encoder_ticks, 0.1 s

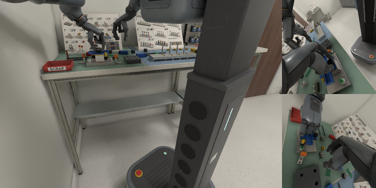R joints 94 60 -98 111 -116 43 -122, 508 -28 988, 0 0 -100, 88 47 0, 36, tips 17 20 124, 26 73 125, 6 73 125, -13 40 66. L joints 49 59 -53 104 108 -73 -66, 497 129 943, 0 0 -100, 36 93 0, 7, tips 17 -31 123, 25 -65 125, 6 -44 67, -13 -40 59. Torso joints 711. Base. Camera -277 454 1104, 68 -56 -48, -63 -78 1
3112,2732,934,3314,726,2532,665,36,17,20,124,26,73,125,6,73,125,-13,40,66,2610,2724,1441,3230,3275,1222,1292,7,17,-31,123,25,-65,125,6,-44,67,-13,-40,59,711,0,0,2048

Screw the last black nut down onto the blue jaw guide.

3111,2733,934,3313,726,2530,665,37,17,21,124,26,73,125,6,74,125,-13,40,66,2693,2618,1398,3104,3309,1020,1022,0,19,-45,119,24,-50,120,6,-44,65,-13,-41,58,712,0,0,2048
